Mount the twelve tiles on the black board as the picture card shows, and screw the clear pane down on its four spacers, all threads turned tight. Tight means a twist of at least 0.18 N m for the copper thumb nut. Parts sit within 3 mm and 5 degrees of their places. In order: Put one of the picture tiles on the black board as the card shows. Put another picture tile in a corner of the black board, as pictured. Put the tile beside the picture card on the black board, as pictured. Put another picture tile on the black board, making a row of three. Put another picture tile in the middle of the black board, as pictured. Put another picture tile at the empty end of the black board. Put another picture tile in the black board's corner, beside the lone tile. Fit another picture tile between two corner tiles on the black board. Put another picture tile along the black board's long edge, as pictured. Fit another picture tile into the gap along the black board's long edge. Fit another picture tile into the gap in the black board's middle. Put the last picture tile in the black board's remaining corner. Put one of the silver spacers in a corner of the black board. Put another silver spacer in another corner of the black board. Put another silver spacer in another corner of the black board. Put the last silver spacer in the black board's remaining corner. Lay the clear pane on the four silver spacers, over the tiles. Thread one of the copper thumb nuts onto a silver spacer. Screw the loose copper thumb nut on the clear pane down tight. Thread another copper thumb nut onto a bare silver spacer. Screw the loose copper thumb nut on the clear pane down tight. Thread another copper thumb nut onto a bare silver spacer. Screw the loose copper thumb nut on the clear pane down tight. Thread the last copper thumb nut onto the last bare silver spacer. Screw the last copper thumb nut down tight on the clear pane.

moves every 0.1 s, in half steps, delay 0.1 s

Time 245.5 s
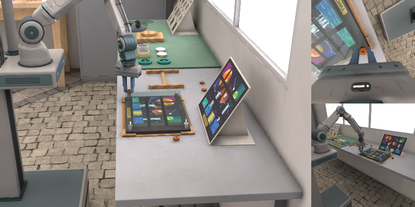C524 R471691710500600500410501543023e432568758

R498500501500622500500
R497500499500622500500
R497500499500620500500
R497500499500620500500e509534537
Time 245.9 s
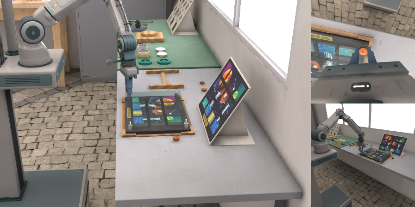C524 R471691710500600500475500597023e434575767

R497500499500622500500e509544545
R497500499500618500500
R497500499500602500500e507534532
R497500499498580501500
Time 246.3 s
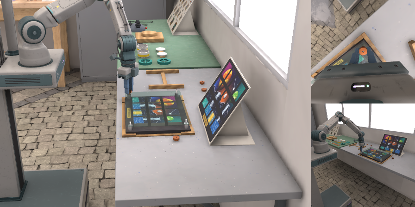C524 R471691710500600500557500582023e436582774

R497500499498546501500
hold
R497500499500502500500
hold
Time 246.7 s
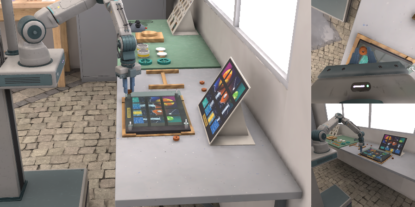C524 R471691710500600500583501555023e437586777

R497500499500496500514
R497500499500474500511
R497498499500448500500
R497498499500416500500
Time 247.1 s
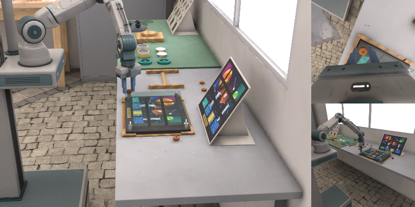C524 R471691710500600499576501565034e437585777

R498498501500390500500e495474479
R497500499500378500500
R497500499500376500500
R497498499500376500500e493470467
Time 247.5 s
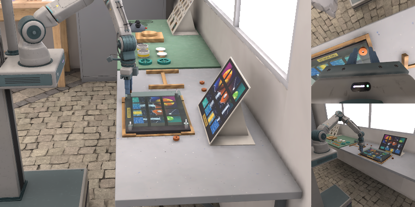C524 R471691710500600499509501600034e436580772

R497498499500376500500
R498500501500376500500
R499498498500376500500
R499498498500376500500e491472461
